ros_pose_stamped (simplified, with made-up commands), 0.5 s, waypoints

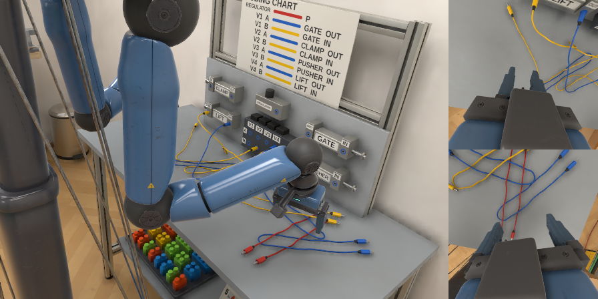R 401 -319 130, 32 12 -94, 35 -94 0, 94. L 475 366 167, 34 2 -94, 7 -100 1, 35. Base. Camera -240 -741 702, 59 65 -48, 77 -64 8
right_pose: {position: {x: 0.4013, y: -0.3191, z: 0.1297}, orientation: {x: -0.969, y: -0.173, z: -0.171, w: 0.032}}
right_gripper: {position: 0.0940}
left_pose: {position: {x: 0.4747, y: 0.3663, z: 0.1674}, orientation: {x: -0.984, y: -0.033, z: -0.175, w: 0.002}}
left_gripper: {position: 0.0345}
base: {forward: 0.0000, left: 0.0000, turn_left: 0.000}

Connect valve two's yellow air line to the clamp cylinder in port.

right_pose: {position: {x: 0.4016, y: -0.3189, z: 0.1297}, orientation: {x: -0.969, y: -0.173, z: -0.171, w: 0.031}}
left_pose: {position: {x: 0.6392, y: 0.4420, z: 0.0764}, orientation: {x: -0.978, y: -0.121, z: -0.171, w: 0.022}}
base: {forward: -0.0001, left: 0.0000, turn_left: 0.000}
